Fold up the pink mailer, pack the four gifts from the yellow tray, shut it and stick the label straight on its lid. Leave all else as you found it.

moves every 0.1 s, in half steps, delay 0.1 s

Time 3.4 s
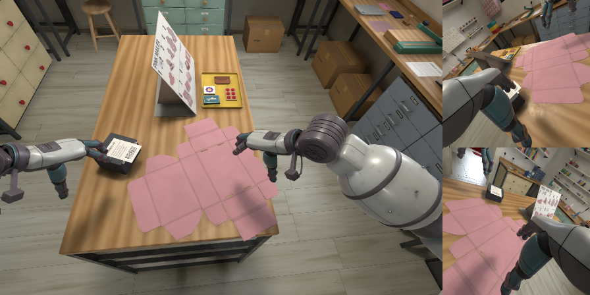C556 R537652333500600500427500568119t521487652i530630654m506630655e647624252 L413651319500600500445500416119t521514652i530370654m506370654e351666223

B496483512
B496481514
B495478515
B495476516
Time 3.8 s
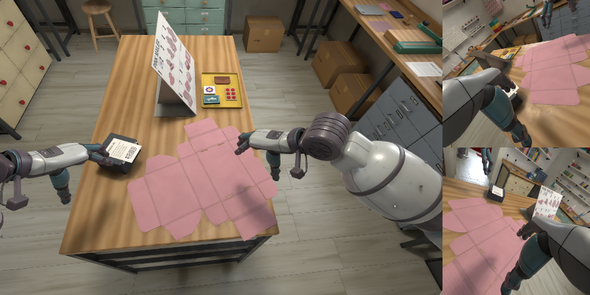C556 R539652334500600500425500566119t521487652i530630654m506630655e652624256 L416651315500600500448500414119t521514652i530370654m506370654e357666218

B495474518
B495472520
B494470521
B494469522
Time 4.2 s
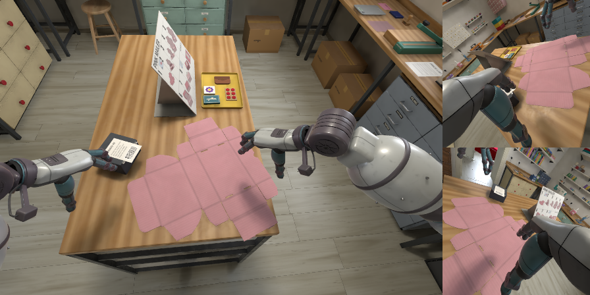C556 R543652335500600500421500562119t521487652i530630654m506630655e659624263 L420651311500600500453500412119t521514652i530370654m506370654e366666211

B493467523
B493465524
R500500500 B493464525
B493463526
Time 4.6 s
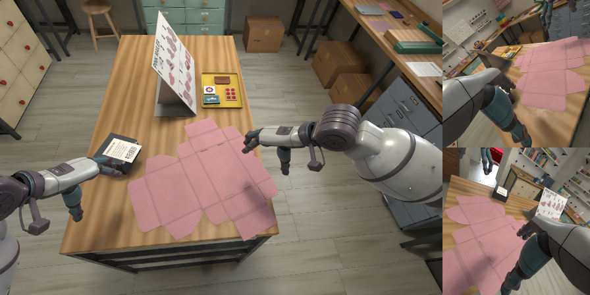C556 R547652337500600500418500557119t521487652i530630654m506630655e667624273 L426651305500600500459500409119t521514652i530370654m506370654e378666202

B493461527
B492460528
B492459529
B492458529
